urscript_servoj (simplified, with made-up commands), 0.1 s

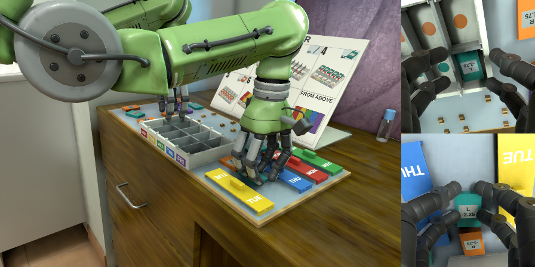R joints 6 -23 68 55 136 124 -43, 464 -239 33, 0 0 -100, -99 11 0, 12, tips 19 -14 146, 18 14 146, -18 17 148, -18 -17 147. L joints -18 -11 49 73 57 -144 -29, 461 74 68, 1 -1 -100, 25 97 -1, 42, tips 19 29 147, 18 -29 147, -18 -28 147, -18 29 146. Torso joints 690. Base. Camera 81 -541 309, 57 73 -39, 80 -60 4
right: servoj([0.1052, -0.4035, 1.1826, 0.9665, 2.3808, 2.1673, -0.7508])
right: rq_move(230)
right: set_thumb([0.019, -0.014, 0.146])
right: set_index([0.018, 0.014, 0.146])
right: set_middle([-0.018, 0.017, 0.148])
right: set_ring([-0.018, -0.017, 0.147])
left: servoj([-0.3121, -0.1948, 0.8612, 1.2804, 1.0010, -2.5149, -0.5122])
left: rq_move(170)
left: set_thumb([0.019, 0.029, 0.147])
left: set_index([0.018, -0.029, 0.147])
left: set_middle([-0.018, -0.028, 0.147])
left: set_ring([-0.018, 0.029, 0.146])
set_torso([0.690])
set_base([0.000, 0.000, 0.0000])

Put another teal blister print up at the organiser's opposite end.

right: servoj([0.1054, -0.3952, 1.1730, 0.9619, 2.3856, 2.1588, -0.7458])
right: rq_move(229)
right: set_index([0.018, 0.015, 0.146])
right: set_middle([-0.018, 0.008, 0.145])
right: set_ring([-0.018, -0.010, 0.146])
left: servoj([-0.3141, -0.1561, 0.8302, 1.3051, 1.0657, -2.6030, -0.8916])
left: set_middle([-0.018, -0.028, 0.146])
set_base([0.000, 0.000, -0.0001])
